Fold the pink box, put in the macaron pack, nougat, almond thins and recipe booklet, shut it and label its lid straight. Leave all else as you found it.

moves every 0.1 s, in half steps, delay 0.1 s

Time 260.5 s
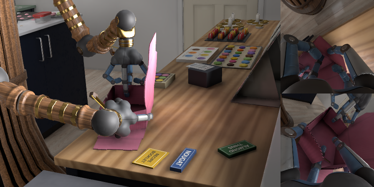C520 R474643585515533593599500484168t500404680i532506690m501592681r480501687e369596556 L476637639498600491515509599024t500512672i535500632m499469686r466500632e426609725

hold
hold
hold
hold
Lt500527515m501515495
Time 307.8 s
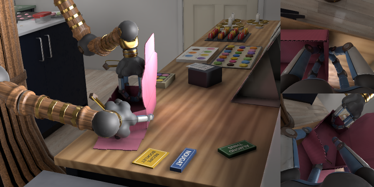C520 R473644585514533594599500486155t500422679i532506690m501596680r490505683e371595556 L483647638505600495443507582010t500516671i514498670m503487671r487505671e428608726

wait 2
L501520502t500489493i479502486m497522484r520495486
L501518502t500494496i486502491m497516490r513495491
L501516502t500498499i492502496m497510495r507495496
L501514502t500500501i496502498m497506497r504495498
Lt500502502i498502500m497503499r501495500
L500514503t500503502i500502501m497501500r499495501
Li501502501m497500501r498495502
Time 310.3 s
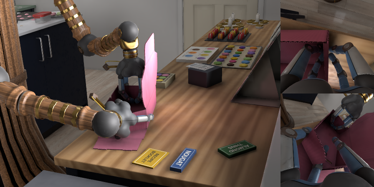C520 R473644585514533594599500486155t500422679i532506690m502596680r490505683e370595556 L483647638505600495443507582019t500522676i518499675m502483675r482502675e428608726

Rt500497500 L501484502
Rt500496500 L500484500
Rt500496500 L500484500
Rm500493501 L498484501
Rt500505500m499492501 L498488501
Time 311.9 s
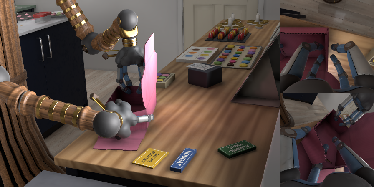C520 R474645585514533593599500486155t500419679i532506690m502594681r493500682e371595556 L483635639505600495443507582040t500530679i530500679m500471679r470500679e433606725

L501468502e554470521
L501474502e544474518
L501478502e536478514
L501486502
hold
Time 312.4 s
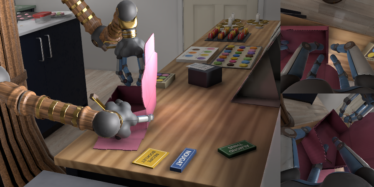C520 R474645585514533593599500486155t500419679i532506690m502594681r493501682e370595556 L483627638506600495443507582040t500530679i530500679m500471679r470500679e445599730

L498500501
hold
Lt500499500i499500500m500502500r501500500
Lt500493500i493500500m500507500r506500500e509492506
L501502502t500488500i488500500m500513500r512500500e514488510
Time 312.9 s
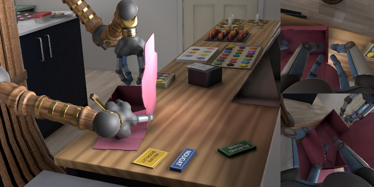C520 R474645585514533593599500486155t500419679i532506690m502594681r493501682e370595556 L483626639505600495443507582039t500530679i530500679m500471679r470500679e445598730

L501504502t500488500i488500500m500513500r512500500e514488510
L500504500t500489500i488500500r512500500e514490510
Lt500494497i491500495m500510495r509500495
L500500503t500499500i498500499m500502499r502500499
Lt500497499i495500498m500504498r504500498
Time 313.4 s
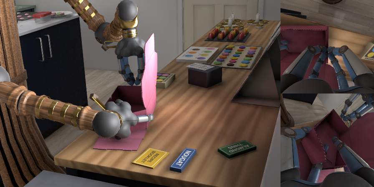C520 R474645585514533593599500486155t500419679i532506690m502594681r493501682e370595556 L484627639505600495443507582009t500514678i514500679m500486679r485500679e448596733

Lt500488494i483500491m500517491r517500491
L500500500t500478486i469500479m500531479r531500479
Lt500501501i501500502m500498502r499500502
L500502500t500495497i492500495m500507495r507500496e508494504
L499506498t500503502i503500502m500497502r496500502e513490508
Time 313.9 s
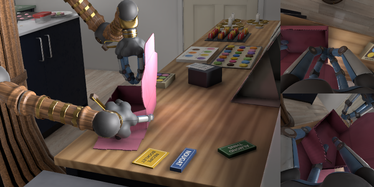C520 R474645585514533593599500486155t500419679i532506690m502594681r493501682e370595556 L484627639505600495443507582001t500511677i510500677m500490677r490500676e448596733

L500508500t500501501i501500501r499500501e514488510
L500508500e514488510
L500508500e512490511
L498514501e512490511
L500516503e511490512
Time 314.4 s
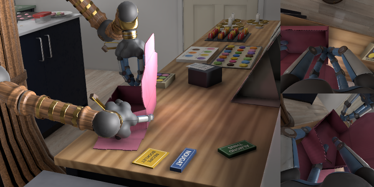C520 R474645585514533593599500486155t500419679i532506690m502594681r493501682e371595556 L483628638505600495443507582007t500513679i511500678m500487679r487500679e452593735

L501520502i503500502e510490510
L501522502i504500503e510492510
L501500502500500500500i505500504e502500499
R496516505 Li506500505
L500504500i505500504
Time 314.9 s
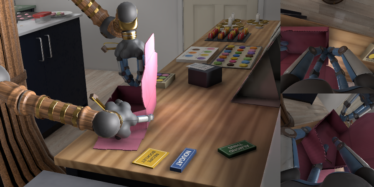C520 R474645585514533593599500486155t500419679i532506690m502594681r493501682e371595556 L483628638505600495443507582008t500514679i511500677m500486679r487500679e454590737

Li500501500
Li498500498
hold
hold
L501504502
L501510502i499500500
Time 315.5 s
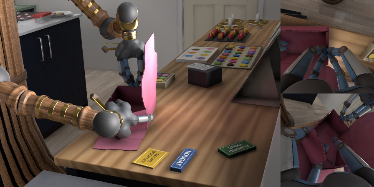C520 R474645585514533593599500486155t500419679i532506690m503594681r494500681e371595556 L483629638505600495443507582007t500513679i514500679m500486679r487500679e454591737

L498512501
L498518501
L497522500i498501499m499502499r499500501
L497524500i497502499m498502499
L497526500501500502500r498500503
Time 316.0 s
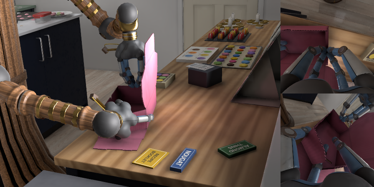C520 R474645585514533593599500486155t500419679i532506690m502594681r494501681e371595556 L484630639506600494443508582008t500513679i514499680m501486679r488500677e453591738

L497528500m497503499
Li496503498
Li495503498m496503499r496500504
L496530498
Lm495504499
Li494503497m495504498r495500504
Li494504497m494504498r495500505
Li493504497r494500505
hold
L496530498m493504497r493500505
R496512505 L494524499i492504496m493505497r492500506e498500501
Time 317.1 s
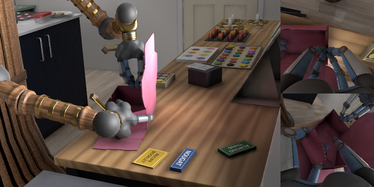C520 R474645585514533593599500486155t500419679i532506690m502594681r494501681e371595556 L484630639507600494443509582008t500513679i515499680m502486680r489500677e453591738

R496508505 L494516499e508492504
R496504505 L494504499e520482508
R496500505 L493488500i492504496m494506497r492500505e531470510
R493500505 L493476500i493504496e540460511
R493502505507504500500 L494466502500502503500i497502498m501501499r499499499e544452511
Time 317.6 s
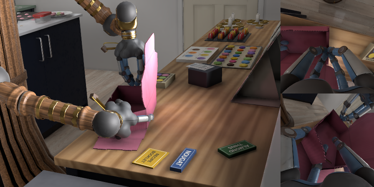C520 R474644585514533593599500485155t500419679i532506690m501594681r491500683e370595556 L483628638506600495443507582005t500514679i511501678m495489678r482501683e458587739

R491504504507506503500 L496466498500506503500i501499500m503498501r505499496e541454506
R487504506507510503500 L499472496498510501500i502499501m504497502e534460503
R485504506507514503500 L505482494497512502500m503498501r504500497e532462507
R483504507505516504500 L511490495494514502500e530458515
R481502508507518503500 L513496491491518504500e523468516
